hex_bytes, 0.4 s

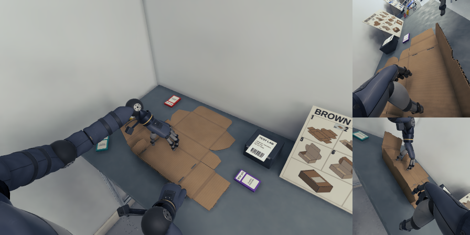R -79 714 331, 3 99 14, 21 -14 97, 56, tips 15 -2 125, 15 95 125, 6 44 74, -10 40 66, -21 39 60. L -123 770 622, 0 100 0, -96 0 30, 86, tips 15 3 125, 21 -96 126, 4 -99 125, -13 -102 121, -27 -96 106. Base. Camera 1655, -6 69 72, 100 9 0

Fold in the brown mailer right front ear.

7CC79E9A58008008008D180184D80980179980880080080080080080080080080080880098A8008008004D580278480D7FF82A80780181C800800831800800800800800800800
